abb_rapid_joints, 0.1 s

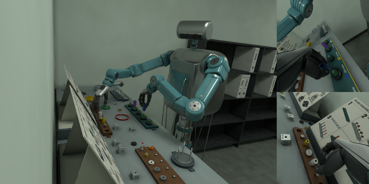R joints 66 18 -64 64 52 -56 11, 622 -82 94, -1 0 -100, 87 50 -1, 44, tips 15 18 124, 24 76 125, 6 77 125. L joints 44 22 -60 118 51 -77 0, 346 -20 109, 0 0 -100, -26 97 0, 14, tips 15 -33 124, 24 -63 125, 6 -61 125. Torso joints 400. Base. Camera 879 1018 514, -40 -88 -26, -91 39 10
T_ROB_R: MoveAbsJ [65.7,17.5,-63.7,64.0,52.1,-56.2,11.5], vmax, fine, tool0;
T_ROB_R: g_MoveTo 43.6;
T_ROB_R: Set_thumb [15.3,17.7,123.9];
T_ROB_R: Set_index [24.1,76.0,125.4];
T_ROB_R: Set_middle [6.1,76.6,125.2];
T_ROB_L: MoveAbsJ [44.0,22.3,-59.6,117.9,50.5,-76.5,-0.5], vmax, fine, tool0;
T_ROB_L: g_MoveTo 13.6;
T_ROB_L: Set_thumb [15.0,-33.1,124.1];
T_ROB_L: Set_index [24.3,-62.7,125.1];
T_ROB_L: Set_middle [5.9,-60.7,124.9];
Set_torso [400.4];
Set_base [0.0,0.0,0.0];

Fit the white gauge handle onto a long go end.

T_ROB_R: MoveAbsJ [65.5,16.7,-63.9,62.8,51.5,-55.2,11.4], vmax, fine, tool0;
T_ROB_R: Set_thumb [15.4,17.0,123.9];
T_ROB_R: Set_index [24.1,76.1,125.4];
T_ROB_R: Set_middle [6.1,76.7,125.2];
T_ROB_L: MoveAbsJ [44.0,22.3,-59.6,117.9,50.6,-76.5,-0.5], vmax, fine, tool0;
T_ROB_L: g_MoveTo 0.1;
T_ROB_L: Set_thumb [16.5,-48.8,119.1];
T_ROB_L: Set_index [22.7,-54.6,122.8];
T_ROB_L: Set_middle [5.7,-54.4,122.4];
Set_base [0.1,0.1,0.0];
